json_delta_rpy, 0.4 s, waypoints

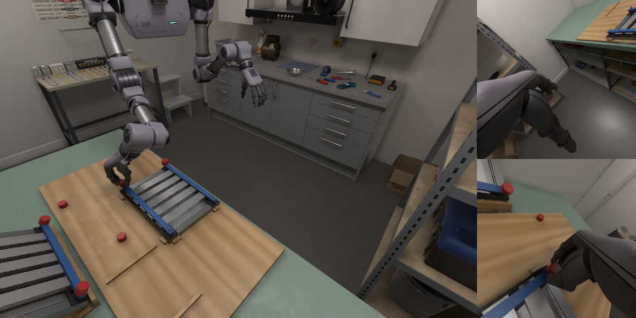R 501 -363 70, 1 -1 -100, -72 -69 0, 20, tips 16 29 124, 22 64 126, 5 64 125, -12 43 56, -28 40 51. L 410 260 214, 0 0 -100, -100 0 0, 96, tips 15 12 123, 26 -105 124, 5 -106 125, -16 -106 122, -40 -102 103. Base. Camera 1237 -365 634, -66 45 -60, 55 83 2

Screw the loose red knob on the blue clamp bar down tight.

{"right": {"position": {"x": -0.1, "y": 3.0, "z": -0.9}, "rotation": {"roll": 0.0, "pitch": 0.2, "yaw": 38.2}, "grip": 0.25, "thumb": {"thumb_x": -0.4, "thumb_y": -2.4, "thumb_z": -0.1}, "index": {"index_x": 0.1, "index_y": 1.0, "index_z": -0.9}, "middle": {"middle_x": 0.0, "middle_y": 3.0, "middle_z": 0.2}, "ring": {"ring_x": 0.1, "ring_y": 0.1, "ring_z": 0.0}, "little": {"little_x": 0.2, "little_y": 0.1, "little_z": -0.1}}, "left": {"position": {"x": -0.3, "y": 0.5, "z": 0.0}, "thumb": {"thumb_x": 0.0, "thumb_y": -0.1, "thumb_z": 0.0}}, "base": {"forward": -0.1, "left": 0.0, "turn_left": 0.0}}
